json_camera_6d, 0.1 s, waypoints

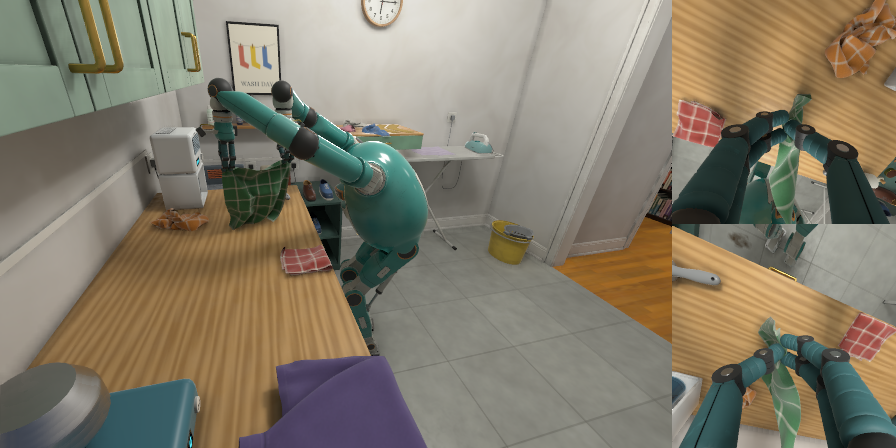R -189 -246 1148, -1 91 41, 63 33 -70, 0, tips 0 -8 145, 12 4 146, -12 3 147. L -367 -191 1015, -7 90 42, -58 -39 72, 0, tips 0 9 145, 12 -3 147, -12 -4 146. Base. Camera 1433, 3 -90 -44
{"right": {"position": [-0.189, -0.246, 1.148], "rotation": [0.773, -0.254, 0.581, 0.634, 0.325, -0.701], "gripper": 0.000, "thumb": [0.000, -0.008, 0.145], "index": [0.012, 0.004, 0.146], "middle": [-0.012, 0.003, 0.147]}, "left": {"position": [-0.367, -0.191, 1.015], "rotation": [-0.814, 0.190, -0.549, -0.576, -0.385, 0.721], "gripper": 0.000, "thumb": [0.000, 0.009, 0.145], "index": [0.012, -0.003, 0.147], "middle": [-0.012, -0.004, 0.146]}, "base": [0.000, 0.000, 0.000]}

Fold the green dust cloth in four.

{"right": {"position": [-0.167, -0.261, 1.132], "rotation": [0.805, -0.236, 0.544, 0.593, 0.331, -0.734], "gripper": 0.000, "thumb": [0.000, 0.012, 0.135], "index": [0.012, -0.010, 0.139], "middle": [-0.012, -0.013, 0.140]}, "left": {"position": [-0.355, -0.216, 1.015], "rotation": [-0.869, 0.140, -0.475, -0.488, -0.408, 0.772], "gripper": 0.000, "thumb": [0.000, -0.010, 0.135], "index": [0.012, 0.013, 0.139], "middle": [-0.012, 0.010, 0.139]}, "base": [0.000, 0.000, 0.000]}
